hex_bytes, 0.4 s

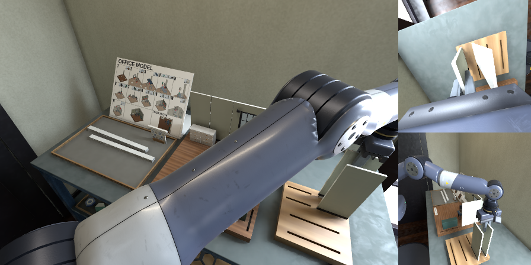R 445 450 394, -1 100 0, -42 0 -91, 5. Base. Camera 660, 1 65 76, 100 -1 0

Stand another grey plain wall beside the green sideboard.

6E38086647FC7FD872FF6800800800
